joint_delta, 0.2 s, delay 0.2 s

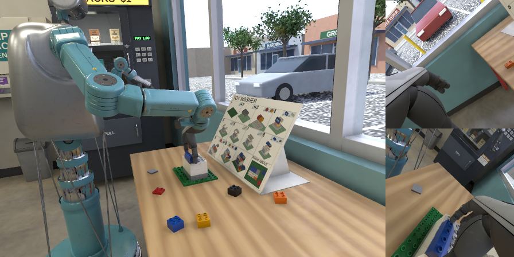R joints 14 58 -12 79 97 -81 -90, 380 -428 88, -2 1 -100, 16 99 0, 53, tips 15 0 124, 15 94 125, 7 43 73. L joints 18 -7 -27 137 -19 -115 14, 396 104 243, 0 0 -100, -100 0 0, 96, tips 15 12 123, 21 -106 124, 4 -106 125. Torso joints 318. Base. Camera 24 -1159 385, 44 87 -24, 88 -47 -7

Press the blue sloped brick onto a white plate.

R497509506513506497511498t500500500i500498500m500501502 L499500500500500501500500 B500500500
